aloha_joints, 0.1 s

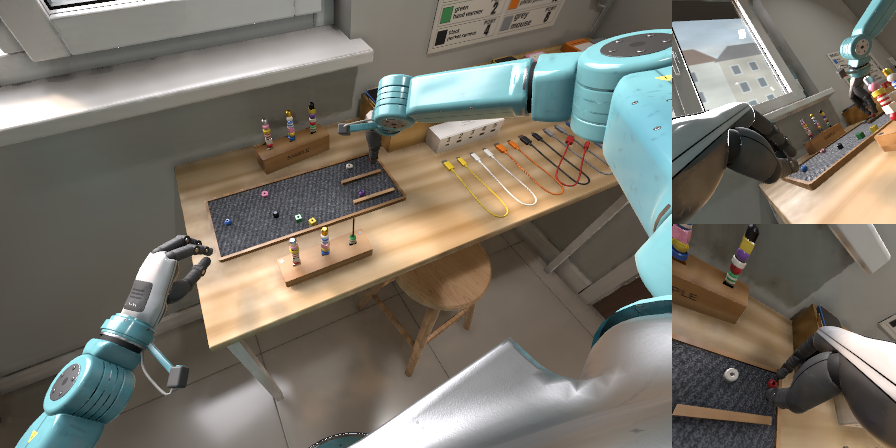R joints 93 52 -106 83 47 -55 82, 623 -388 30, 0 0 -100, 87 -49 0, 8, tips 15 30 125, 15 63 125, 6 44 74. L joints 23 29 -43 102 -35 1 75, 519 22 55, 50 -64 -59, -54 30 -79, 2, tips 15 -38 124, 21 -55 125, 4 -56 125. Torso joints 228. Base. Camera 166 -36 523, 52 -29 -80, -49 -87 0
[0.394, 0.503, -0.752, 1.777, -0.605, 0.013, 1.302, 0.03, 0.015, -0.038, 0.124, 0.021, -0.055, 0.125, 0.004, -0.056, 0.125, 1.615, 0.910, -1.845, 1.451, 0.812, -0.961, 1.438, 0.08, 0.015, 0.030, 0.125, 0.015, 0.063, 0.125, 0.006, 0.044, 0.074, 0.228, 0.000, 0.000, 0.000]

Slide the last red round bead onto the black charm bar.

[0.394, 0.503, -0.752, 1.776, -0.605, 0.013, 1.302, 0.02, 0.015, -0.038, 0.124, 0.021, -0.056, 0.125, 0.004, -0.056, 0.125, 1.612, 0.907, -1.845, 1.444, 0.813, -0.957, 1.436, 0.08, 0.015, 0.031, 0.124, 0.015, 0.063, 0.125, 0.006, 0.043, 0.074, 0.228, 0.000, 0.000, 0.000]
